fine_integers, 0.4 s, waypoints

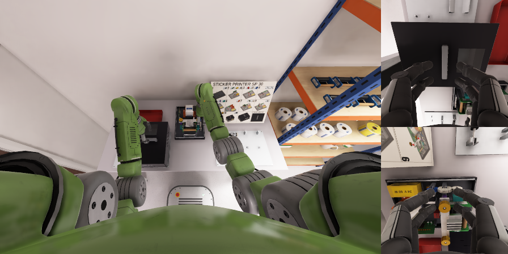R 567 -66 110, 0 0 -100, -100 -2 0, 36, tips 18 -26 146, 18 26 147, -18 26 147, -18 -27 146. L 413 254 182, 0 0 -100, 100 0 0, 46, tips 18 31 147, 18 -31 146, -18 -31 147, -18 31 146. Base. Head 0 60. Camera 100 1 821, 50 0 -87, 0 -100 0
56661,-6587,10991,22368,-22016,11,3631,1844,-2645,14648,1842,2585,14667,-1842,2638,14665,-1842,-2654,14644,41264,25411,18186,22179,22242,-26,4570,1848,3073,14657,1842,-3097,14629,-1842,-3104,14679,-1842,3086,14636,0,0,0,16,10478

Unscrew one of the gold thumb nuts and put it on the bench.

56736,-6758,11001,22358,-22008,11,2710,1844,-2145,14648,1842,2085,14667,-1842,2138,14665,-1842,-2154,14644,41259,25428,18186,22188,22251,-37,4655,1848,3088,14659,1842,-3186,14604,-1842,-3166,14646,-1842,3120,14612,-9,-1,0,11,10476
